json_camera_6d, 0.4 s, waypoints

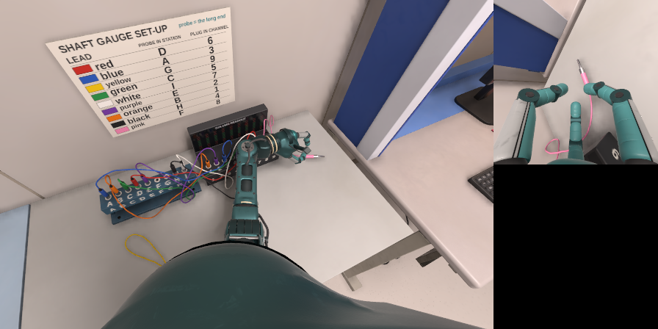R 199 -59 832, 68 10 73, -59 66 46, 30, tips 0 -23 153, 20 12 153, -20 11 152. Base. Camera 1587, 0 -56 -83
{"arm": {"position": [0.199, -0.059, 0.832], "rotation": [0.435, 0.747, -0.502, -0.593, 0.657, 0.465], "gripper": 0.030, "thumb": [0.000, -0.023, 0.153], "index": [0.020, 0.012, 0.153], "middle": [-0.020, 0.011, 0.152]}, "base": [0.000, 0.000, 0.000]}

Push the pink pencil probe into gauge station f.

{"arm": {"position": [0.200, -0.052, 0.844], "rotation": [0.445, 0.740, -0.505, -0.578, 0.668, 0.469], "gripper": 0.030, "thumb": [0.000, -0.023, 0.152], "index": [0.021, 0.012, 0.153], "middle": [-0.020, 0.012, 0.152]}, "base": [0.000, 0.000, 0.000]}
